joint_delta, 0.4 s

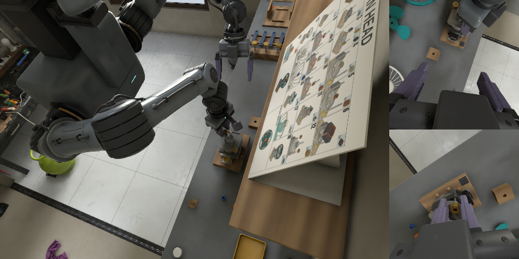R joints 120 0 -119 103 -55 23 32, 410 34 108, 0 0 -100, 33 94 0, 25. L joints 126 65 -113 127 -58 26 80, 414 191 218, 9 -50 -86, -98 -17 0, 94. Torso joints 456. Base. Camera 631 -364 907, -34 40 -85, 91 36 -20

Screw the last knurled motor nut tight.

R546484446519576521076485 L500500500500500500499500 B500500500
